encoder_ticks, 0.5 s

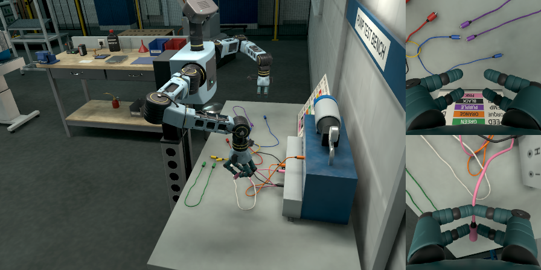R joints 79 102 -97 119 84 -73 40, 327 -449 144, 0 1 -100, 92 -38 0, 0, tips 19 -5 107, 19 5 107, -19 12 107, -19 -12 107. L joints 75 73 -84 133 81 -87 -30, 351 237 185, 0 0 -100, 1 100 0, 29, tips 19 23 109, 19 -23 110, -19 -23 110, -19 23 110. Torso joints 813. Base. Camera 482 -1443 917, -25 83 -50, 97 25 -6
2947,3213,948,3400,3004,1213,2498,0,19,-5,107,19,5,107,-19,12,107,-19,-12,107,2901,2874,1093,3567,2968,1060,1710,29,19,23,109,19,-23,110,-19,-23,110,-19,23,110,813,0,0,2048

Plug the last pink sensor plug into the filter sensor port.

2942,3164,1005,3366,3030,1162,2018,0,19,7,97,19,-12,89,-19,-7,90,-19,7,90,2900,2875,1093,3567,2968,1060,1710,29,19,23,109,19,-23,110,-19,-23,110,-19,23,110,813,0,0,2048
